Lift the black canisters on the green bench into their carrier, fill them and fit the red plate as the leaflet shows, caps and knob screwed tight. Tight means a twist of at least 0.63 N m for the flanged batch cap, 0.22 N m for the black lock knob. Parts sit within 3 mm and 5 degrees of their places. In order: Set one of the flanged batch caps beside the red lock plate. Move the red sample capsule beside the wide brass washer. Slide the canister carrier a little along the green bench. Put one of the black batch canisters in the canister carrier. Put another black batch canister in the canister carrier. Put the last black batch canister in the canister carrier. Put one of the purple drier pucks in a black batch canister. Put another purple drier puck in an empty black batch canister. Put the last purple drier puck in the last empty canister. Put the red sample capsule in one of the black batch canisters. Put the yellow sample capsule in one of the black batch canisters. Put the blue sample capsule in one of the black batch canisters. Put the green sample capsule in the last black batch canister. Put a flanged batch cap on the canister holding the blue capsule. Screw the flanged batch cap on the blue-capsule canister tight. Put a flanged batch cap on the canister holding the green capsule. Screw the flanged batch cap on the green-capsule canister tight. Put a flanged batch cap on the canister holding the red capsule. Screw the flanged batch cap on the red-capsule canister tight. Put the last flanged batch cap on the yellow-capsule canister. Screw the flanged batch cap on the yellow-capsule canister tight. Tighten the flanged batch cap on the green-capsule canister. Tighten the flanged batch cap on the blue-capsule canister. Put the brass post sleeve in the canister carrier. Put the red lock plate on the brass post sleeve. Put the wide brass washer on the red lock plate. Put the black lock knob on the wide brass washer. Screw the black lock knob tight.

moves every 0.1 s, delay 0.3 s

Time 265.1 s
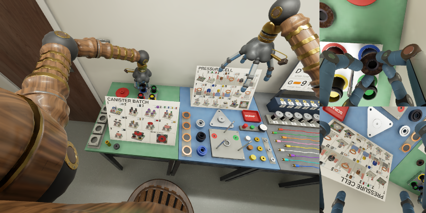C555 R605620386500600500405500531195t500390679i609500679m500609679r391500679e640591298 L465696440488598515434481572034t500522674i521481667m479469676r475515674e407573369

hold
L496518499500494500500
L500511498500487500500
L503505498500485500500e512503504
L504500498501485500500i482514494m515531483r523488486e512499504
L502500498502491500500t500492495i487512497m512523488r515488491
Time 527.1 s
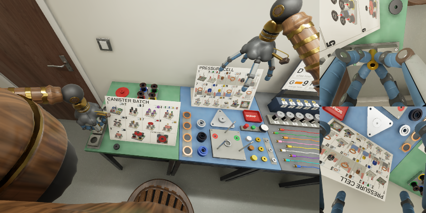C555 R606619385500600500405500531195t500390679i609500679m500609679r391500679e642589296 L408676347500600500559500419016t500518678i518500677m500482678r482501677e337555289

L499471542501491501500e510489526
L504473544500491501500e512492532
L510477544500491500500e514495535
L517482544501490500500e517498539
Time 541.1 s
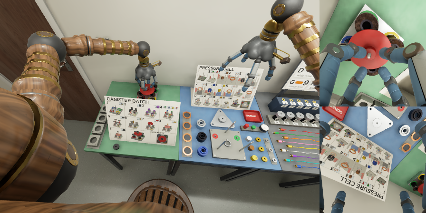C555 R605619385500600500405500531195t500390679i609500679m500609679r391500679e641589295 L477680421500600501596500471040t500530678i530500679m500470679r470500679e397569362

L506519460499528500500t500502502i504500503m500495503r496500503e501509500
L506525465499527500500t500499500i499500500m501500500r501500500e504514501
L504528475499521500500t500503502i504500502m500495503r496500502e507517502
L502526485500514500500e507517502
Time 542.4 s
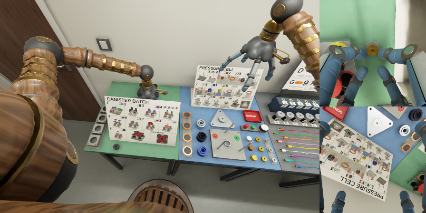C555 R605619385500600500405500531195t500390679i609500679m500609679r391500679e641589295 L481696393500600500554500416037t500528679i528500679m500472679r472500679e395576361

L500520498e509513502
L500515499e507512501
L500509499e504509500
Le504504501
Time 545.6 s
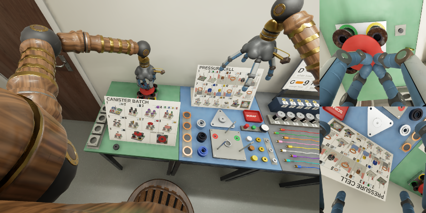C555 R605618384500600500405500531195t500390679i609500679m500609679r391500679e641589295 L478678414500600499554499416016t500517678i517500678m500482678r483500678e396565362

Lm500506497r506500497
R500500499 Lt500505503i506500504m500495504r494500504
Lt500509504i510500505m500490505r492500505
Lt500521507i533500511m500473509r464500511
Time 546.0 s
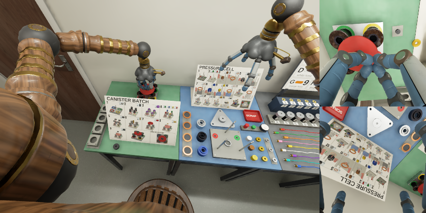C555 R605618385500600500405500531195t500390679i609500679m500609679r391500679e641589295 L478678415500600499554499416006t500513676i512500675m500488675r489500675e397565362

Lt500554509i579500507m500441509r422500507
Lt500570504i604500490m500421501r391500486
Lt500562497i596500472m500441497r411500477
Lt500537493i552500476m500467494
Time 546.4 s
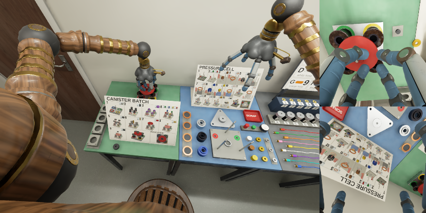C555 R605618385500600500405500531195t500390679i609500679m500609679r391500679e641589295 L478678415500600499554499416062t500540685i548500688m500459686r452500688e397565362

Lt500519494i522500485m500481494r481500488
Lt500512495i509500492r486500489
Li508500493m500492497
L500499498t500497499m500499498
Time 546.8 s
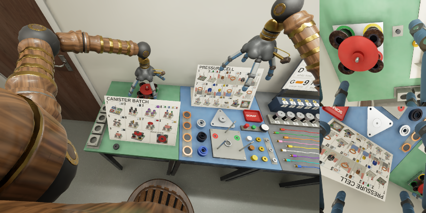C555 R605618385500600500405500531195t500390679i609500679m500609679r391500679e641589295 L478678415500600499554499416187t500604682i638500664m500398682r364500666e397565362

L499499494t500484500m500507499
L498498490m500511499e500497499
L497498486t500490500m500511500
L496499483500501500500t500495500m500512500
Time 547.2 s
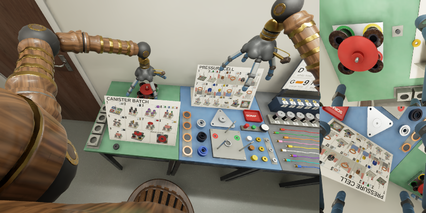C555 R605618385500600500405500531195t500390679i609500679m500609679r391500679e641589295 L478678414500600499554499416189t500603679i646500658m500394679r354500658e396565362

L496501480500503500500m500512500
L496501481500504500500t500496500m500512500
L497503480499505500500t500494500m500512500e496500498
L497505481499505500500t500493500m500512500
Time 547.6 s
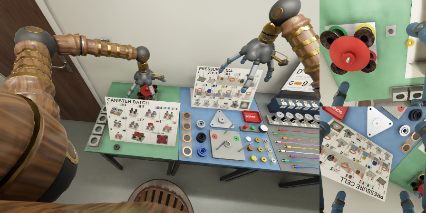C555 R605621385500600500405500531195t500390679i609500679m500609679r391500679e641590295 L476680407501600500552499415162t500592679i646500658m500410679r354500658e392566360

L497508483499506500500t500492500m500512500
L498511484498507499500t500492500m500512500
L498513485498507499500t500492500m500512500
L497514486499507500500t500492500m500512500
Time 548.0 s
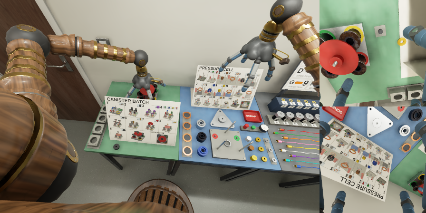C555 R605619385500600500405500531195t500390679i609500679m500609679r391500679e641590295 L474681399501600499545499411140t500584679i646500658m500424679r354500658e389565359

L497515487499508500500t500492500m500512500e503509501
L497516488499508500500t500492500m500512500e503509501
L497515489499508500500t500489500m500512500e503510501
L496516489499508500500t500488500m500512500e502512500
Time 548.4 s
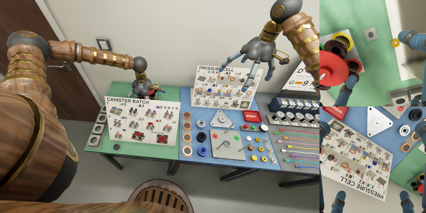C555 R605620385500600500405500531195t500390679i609500679m500609679r391500679e641590295 L473689393501600496534496406115t500573679i646500658m500439679r354500658e388569358

L496516489499508500500t500488500m500512495e502511500
L496516489499508500500t500487500m500512490e502511500
L495516489499507500500t500487499m500511487e502511500
L495516490499507500500t500487495m500512489e502510500
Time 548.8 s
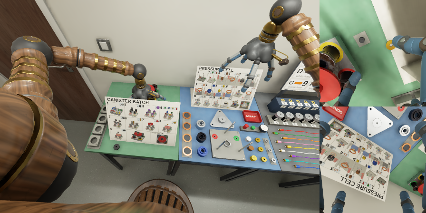C555 R605620385500600500405500531195t500390679i609500679m500609679r391500679e641590295 L472697389500600494522494403086t500559679i646500658m500453678r354500658e388574357

L495516489499506500500t500487489m500511493e503512500
L496515489499505500500t500489488m500511497e503511500
L496513490499505500500t500489489m500510499
L496511491500504500500t500490494m500512500
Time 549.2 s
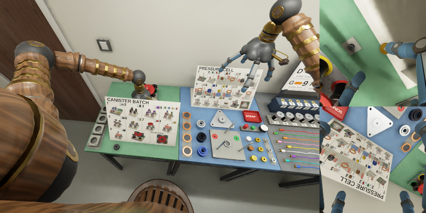C555 R605620385500600500405500531195t500390679i609500679m500609679r391500679e641590295 L469704385500600493511493401053t500542674i646500658m500469664r354500658e388577357

L497509492500503500500t500492497m500511500
L498507494t500495499m500505499
L498504496t500496500m500504500
Lt500496500
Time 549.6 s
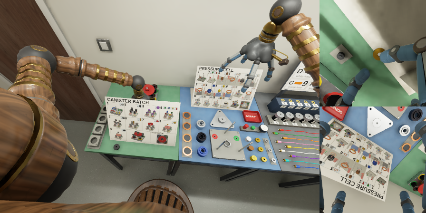C555 R605620385500600500405500531195t500390679i609500679m500609679r391500679e641590295 L468710381499600492505492400027t500528663i646500658m500482663r354500658e387581356

Lt500494500m500502500
Lt500490500
Lt500499499i499500501m500503498r501500500
Lt500499498i495500504m500506497r505500504
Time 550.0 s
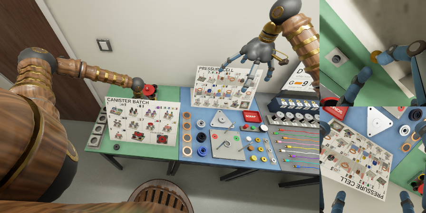C555 R605620385500600500405500531195t500390679i609500679m500609679r391500679e641590295 L467711380499600492504492400018t500523663i646500658m500485663r354500658e387581356

Lt500499500i501500500m500497500r499500499
L500502500501500500500
L500507501502501500500
L500510501503501500500i501500499
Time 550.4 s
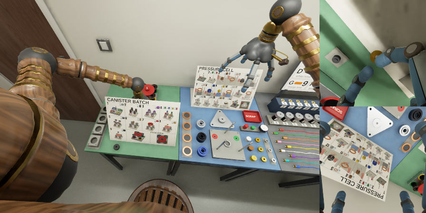C555 R605620385500600500405500531195t500390679i609500679m500609679r391500679e641590295 L467711380499600492504492400011t500519662i643500660m500489661r357500660e387581356

L500509500503500500500
L500506499503499499500
L500504499e503503501
L500503499501500500500
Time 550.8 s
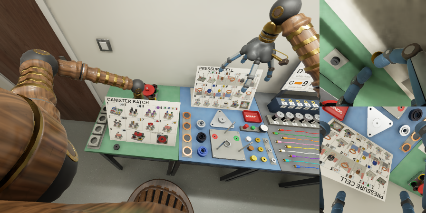C555 R605620385500600500405500531195t500390679i609500679m500609679r391500679e641590295 L467715381499600495504495400014t500517663i646500657m500483663r354500657e387584355

L500502499
Lt500502503
hold
Lt500503504
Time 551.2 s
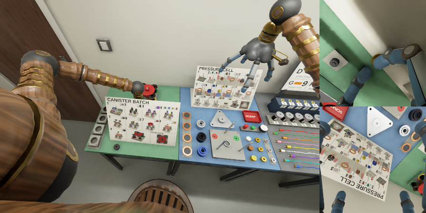C555 R605620385500600500405500531195t500390679i609500679m500609679r391500679e641590296 L467716382500600497504497400012t500515661i646500657m500483663r354500657e387584356

L500501500
L501501503501501500500t500504505
L502502506503502500500
L503503509504503500500
L504503511504503500500t500503504
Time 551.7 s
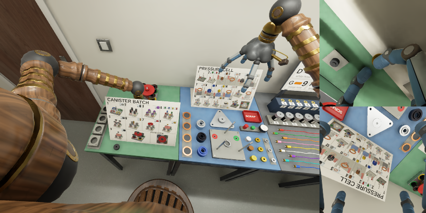C555 R605621385500600500405500531195t500390679i609500679m500609679r391500679e641590295 L467716382500600497504497400012t500515661i646500657m500483663r354500657e388584356

L505503512504503500500t500504504
L505503512503503500500
L505502512502504500500
L504501511e509501505
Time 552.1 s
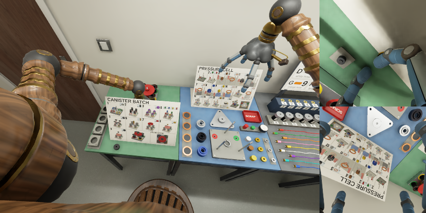C555 R605621385500600500405500531195t500390679i609500679m500609679r391500679e641590296 L469716387500600501499501400014t500516663i646500657m500483663r354500657e389584357

L503501509501502500500e507500504
L502498505501502500500t500501501e505499503
L501494503t500502501m501498501e503497502
L500492497499498500500t500506499m501491501e501497501
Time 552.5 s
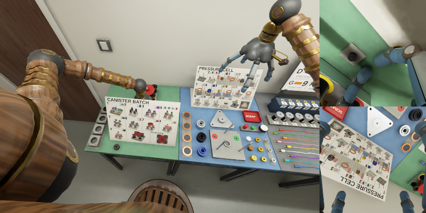C555 R605620385500600500405500531195t500390679i609500679m500609679r391500679e641590295 L471716392500600503495503400015t500518664i646500657m500483663r354500657e392584358

L500491491497495500500t500510498m501483501e499498500
L500492489497496500500t500509498m500487500e499498500
L500493490
L499495494m500498500
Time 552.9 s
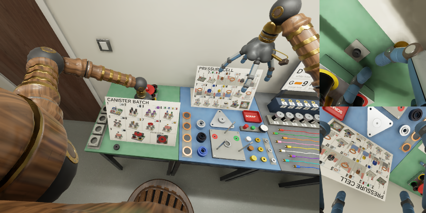C555 R605620385500600500405500531195t500390679i609500679m500609679r391500679e641590295 L471714391500600502496502400023t500523665i646500657m500480663r354500657e392582358

hold
hold
hold
hold
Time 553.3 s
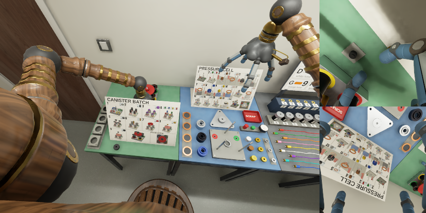C555 R605620385500600500405500531195t500390679i609500679m500609679r391500679e641590295 L471712389500600500499500400041t500530663i646500657m500469663r354500657e390581358

L493501490498498500500t500503500m500498500
L487503482497496501500
L490503482496496501500
L496502486496497500500
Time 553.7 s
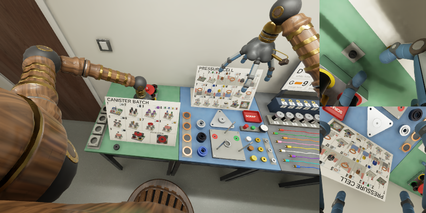C555 R605620385500600500405500531195t500390679i609500679m500609679r391500679e641590295 L470712388500600499499499400041t500530663i646500657m500469663r354500657e389581357

L499502490497499500500
L500502494
L500500496
Le504498503
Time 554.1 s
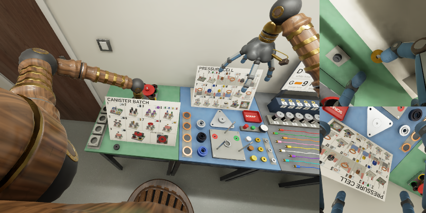C555 R605620385500600500405500531195t500390679i609500679m500609679r391500679e642590295 L467713381500600494504494400046t500533663i646500657m500468663r354500657e387583355

L500499499
hold
hold
hold
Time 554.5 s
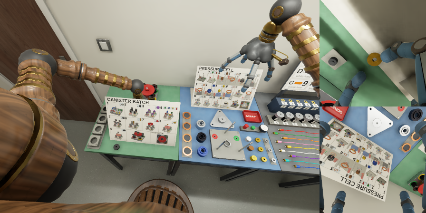C555 R605620385500600500405500531195t500390679i609500679m500609679r391500679e641590295 L467714380499600493504493400046t500533663i646500657m500468663r354500657e387582355

L501503499501500500500
L501506499
L500506499502500500500
L500504500
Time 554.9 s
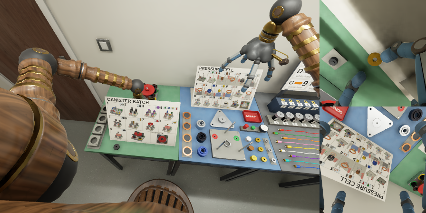C555 R605620385500600500405500531195t500390679i609500679m500609679r391500679e641590295 L467714380499600494504494400046t500533663i646500657m500468663r354500657e387583356

L501502503501501500500
L501500506501502500500
L501500508501502500500
L502500510501502500500
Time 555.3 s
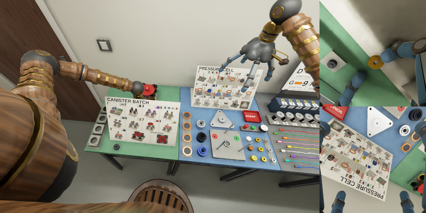C555 R605620385500600500405500531195t500390679i609500679m500609679r391500679e641590295 L467716381499600495503495400045t500533662i646500657m500468662r354500657e388584356

L502501510501503500500
L502501509502504500500t500498501m500502501
L502501508503505499500t500499500i499500501m500502499r501500501
L502501507503505499500t500498499i495500504m500505497r506500505
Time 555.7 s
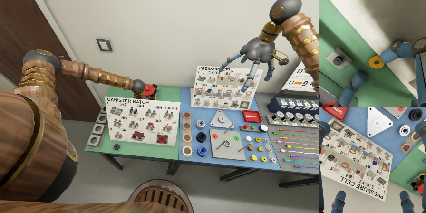C555 R605620385500600500405500531195t500390679i609500679m500609679r391500679e641590295 L468716385499600496499496400045t500533662i646500657m500468662r354500657e389584356

L502501507502503500500t500496498i492500506m500507496r508500506e507500504
L502500506502502500500i492500506r508500506e507499504
L501500506i492500506r508500506
L501499504t500502502i507500495m501491505r496500497
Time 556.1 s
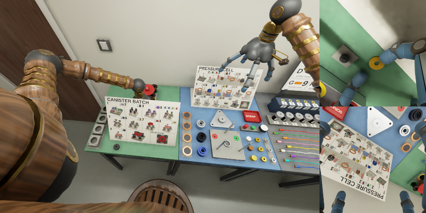C555 R605620385500600500405500531195t500390679i609500679m500609679r391500679e641590295 L469717389500600499493499400036t500530661i641500661m499474659r359500661e391584357

L500498500t500503503i509500493m501488507r495499496
L500498496500499500500i509500493m501486508r493499495
L500497495i503500498m501487507r494500495
L499497495r497500498
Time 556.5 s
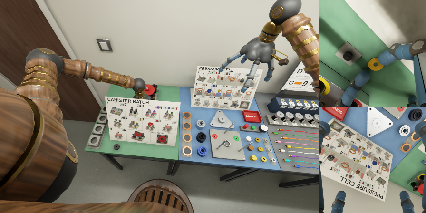C555 R605620385500600500405500531195t500390679i609500679m500609679r391500679e641590296 L469716390500600501492501400034t500529662i644500659m500476660r359500662e391584358

Lm500493502
L500499498m500497501
Lm500499500
Lm500500499
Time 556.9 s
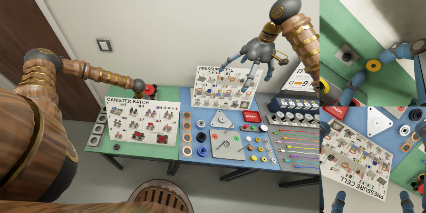C555 R605620385500600500405500531195t500390679i609500679m500609679r391500679e641590295 L469716388500600501493501400046t500530663i645500658m501465666r354500658e390583357

Lt500498500m500500498
L500500498t500499500m500504498
L499501497m500504499
L499502497t500499500m500505499
L500503498m500501499
L500502498t500497499i500500499m500503498r501500501
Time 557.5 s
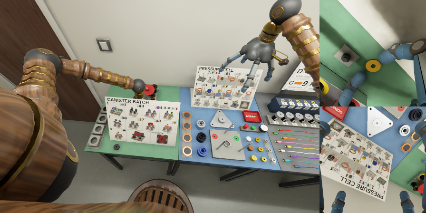C555 R605620385500600500405500531195t500390679i609500679m500609679r391500679e641590295 L468716388500600500493500400042t500529663i645500659m500468664r354500658e390583357

Lt500501501i502500498m500502500r500501500
Li503500497r500500499
Li503500497
L500501499t500499501i503500497m500502500r499500499
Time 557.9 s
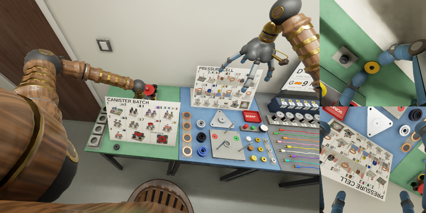C555 R605620385500600500405500531195t500390679i609500679m500609679r391500679e641590295 L468717388500600500493500400036t500526661i642500661m500471662r354500658e390584357

L500501499t500497501m500505500r497500497
L500501500t500497501
Lt500497501m500504500
Lt500496501m500504501
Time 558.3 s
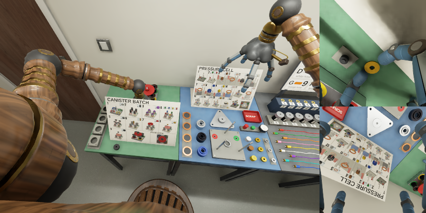C555 R605620385500600500405500531195t500390679i609500679m500609679r391500679e641590295 L468717388500600500493500400032t500525662i642500661m500473662r358500661e390584357

Lt500496501m500504501
Lt500496501m500504501
Lt500500499m500502498
Lt500498497i500500499m500505496r500500499
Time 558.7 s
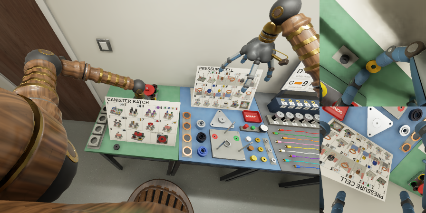C555 R605620385500600500405500531195t500390679i609500679m500609679r391500679e641590295 L469717388500600500493500400023t500521663i642500661m500478663r358500662e390584357

Li496500503r503500503
L500498499t500497498i495500504r505500504
L500495498i495500504r505500504
L499492498i496500503r506500504
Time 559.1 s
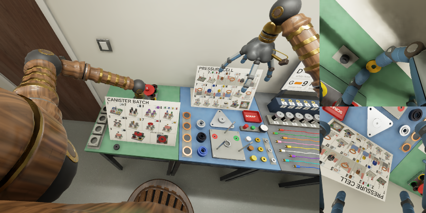C555 R605620385500600500405500531195t500390679i609500679m500609679r391500679e641590295 L469717388500600500493500400023t500521662i639500664m500479662r360500663e390584357

L499491499e503494503
L500490499i499500500r503500502
L501490499r506500504
L501490499
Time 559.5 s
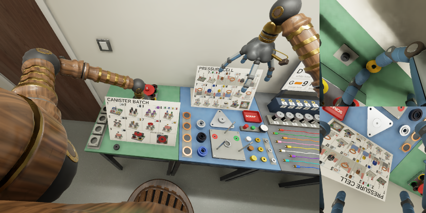C555 R605620385500600500405500531195t500390679i609500679m500609679r391500679e641590295 L468714388500600500493501400023t500521662i631500669m500479662r367500668e389582357

L501490499
hold
L500498499
hold
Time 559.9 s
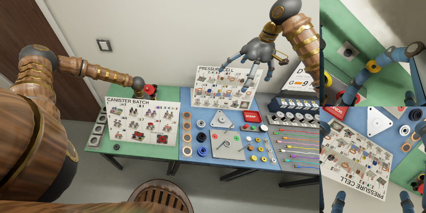C555 R605620385500600500405500531195t500390679i609500679m500609679r391500679e641590295 L468710388500600500493500400023t500521662i626500673m500479662r372500672e388579357

hold
L504494499
L508489499
L508486500
L507484503e506490505
